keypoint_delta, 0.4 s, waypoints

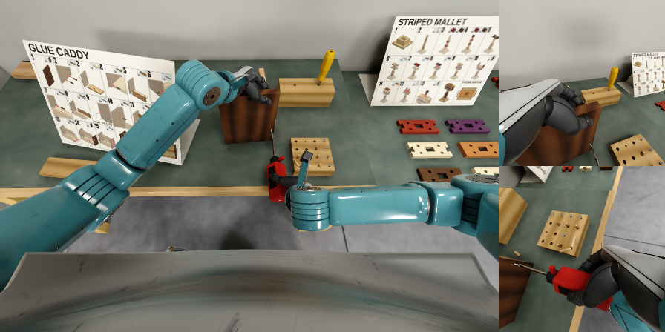R 85 550 254, -55 57 61, 75 67 5, 36, tips 15 19 124, 21 70 125, 4 71 125. L 47 421 430, 67 74 1, 4 -2 -100, 11, tips 16 -35 124, 21 -61 125, 6 -61 125. Base. Head 0 62. Camera 1410, 0 88 47, 100 0 0

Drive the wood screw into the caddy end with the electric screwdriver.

R501499510510508501487488500t510533490i499478493m500488496 L502511500497502506498502484t506457474i499529485m499517492 B500500500
